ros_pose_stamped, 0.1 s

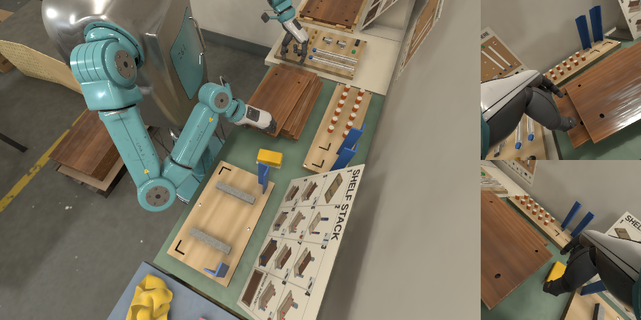R 363 -150 145, 2 21 -98, 99 -10 0, 47, tips 15 4 124, 15 90 125, 6 44 74. L 456 185 136, -8 -23 -97, -94 35 0, 34, tips 16 -13 125, 16 -79 126, 6 -44 72. Base. Camera 404 -595 808, -12 44 -89, 99 14 -6
right_pose: {position: {x: 0.3633, y: -0.1497, z: 0.1450}, orientation: {x: -0.739, y: -0.666, z: -0.077, w: 0.070}}
right_gripper: {position: 0.0472}
right_thumb: {thumb_x: 0.0150, thumb_y: 0.0044, thumb_z: 0.1242}
right_index: {index_x: 0.0152, index_y: 0.0897, index_z: 0.1253}
right_middle: {middle_x: 0.0059, middle_y: 0.0435, middle_z: 0.0743}
left_pose: {position: {x: 0.4560, y: 0.1846, z: 0.1356}, orientation: {x: 0.564, y: -0.817, z: 0.072, w: 0.101}}
left_gripper: {position: 0.0337}
left_thumb: {thumb_x: 0.0156, thumb_y: -0.0130, thumb_z: 0.1246}
left_index: {index_x: 0.0159, index_y: -0.0795, index_z: 0.1257}
left_middle: {middle_x: 0.0065, middle_y: -0.0438, middle_z: 0.0724}
base: {forward: 0.0000, left: 0.0000, turn_left: 0.000}

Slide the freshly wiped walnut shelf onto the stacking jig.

right_pose: {position: {x: 0.3484, y: -0.1351, z: 0.1289}, orientation: {x: -0.785, y: -0.609, z: -0.090, w: 0.071}}
right_gripper: {position: 0.0476}
right_thumb: {thumb_x: 0.0149, thumb_y: 0.0046, thumb_z: 0.1243}
right_index: {index_x: 0.0151, index_y: 0.0892, index_z: 0.1254}
right_middle: {middle_x: 0.0059, middle_y: 0.0433, middle_z: 0.0743}
left_pose: {position: {x: 0.4567, y: 0.1839, z: 0.1281}, orientation: {x: 0.559, y: -0.820, z: 0.072, w: 0.101}}
left_gripper: {position: 0.0467}
left_thumb: {thumb_x: 0.0152, thumb_y: -0.0047, thumb_z: 0.1248}
left_index: {index_x: 0.0154, index_y: -0.0892, index_z: 0.1258}
left_middle: {middle_x: 0.0057, middle_y: -0.0437, middle_z: 0.0740}
